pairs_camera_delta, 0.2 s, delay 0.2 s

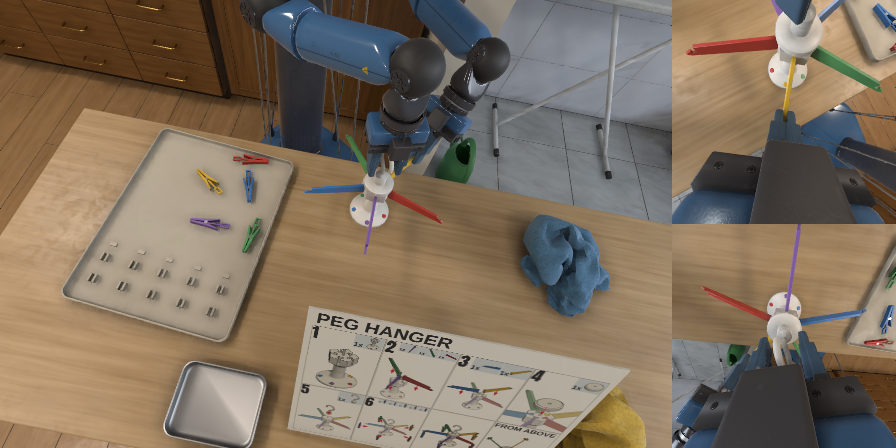R 91 -108 694, -8 45 89, -99 7 -12, 40. L 172 -146 797, -47 69 55, -67 -69 28, 4. Camera 1556, 9 -44 -89

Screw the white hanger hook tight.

R: position x=+4 y=-25 z=-51 rotation rx=-6.7 ry=+5.9 rz=-3.5 grip=+3 | L: position x=+0 y=+0 z=+0 rotation rx=-0.3 ry=+0.0 rz=+0.1 grip=+20
